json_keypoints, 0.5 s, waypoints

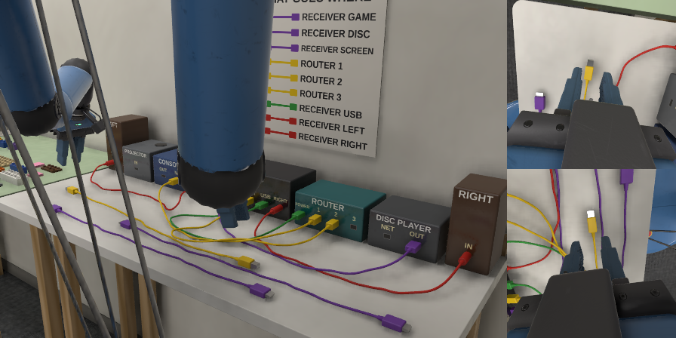R 385 31 88, 4 -25 -97, -99 -10 -1, 28. L 423 598 92, 1 34 -94, 100 -6 -1, 28. Base. Camera -247 -496 426, 76 58 -29, 61 -79 0
{"right": {"points": [380.6, 59.9, 204.4, 408.8, 33.0, 88.4, 361.1, 28.0, 87.9]}, "left": {"points": [421.5, 557.5, 205.1, 446.8, 597.0, 92.1, 399.0, 599.8, 92.6]}, "base": [0.0, 0.0, 0.000]}

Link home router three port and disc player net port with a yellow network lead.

{"right": {"points": [383.5, 55.2, 179.7, 408.8, 14.8, 67.0, 361.0, 13.6, 66.8]}, "left": {"points": [421.8, 559.7, 204.3, 447.0, 599.0, 91.2, 399.2, 601.8, 91.6]}, "base": [0.0, 0.3, 0.000]}
